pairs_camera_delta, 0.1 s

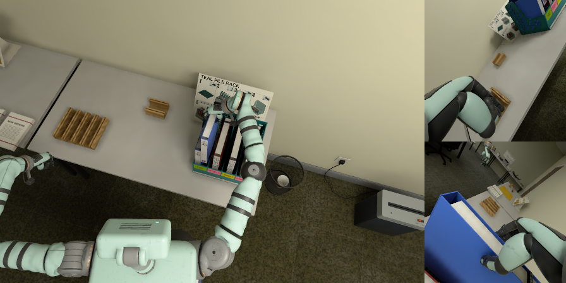R 1 -98 1285, -8 43 90, -96 -27 4, 26, tips 15 22 104, 18 61 105, 4 60 105. L -705 103 1256, -5 43 90, -51 76 -39, 0, tips 18 -37 67, 15 -40 105, 6 -37 62. Base. Camera 1523, 5 -43 -90

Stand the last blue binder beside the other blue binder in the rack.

R: position x=+2 y=-3 z=+10 rotation rx=+0.3 ry=+0.2 rz=+0.1 grip=-15 thumb thumb_x=+1 thumb_y=+24 thumb_z=-10 index index_x=-1 index_y=-14 index_z=-4 middle middle_x=+0 middle_y=-11 middle_z=-4 | L: position x=+0 y=+1 z=-1 rotation rx=+0.1 ry=+0.0 rz=+0.0 thumb thumb_x=+0 thumb_y=+0 thumb_z=+1 index index_x=+0 index_y=+0 index_z=+0 middle middle_x=+0 middle_y=+0 middle_z=+0 | base forward=+0 left=+0 turn_left=+0.0
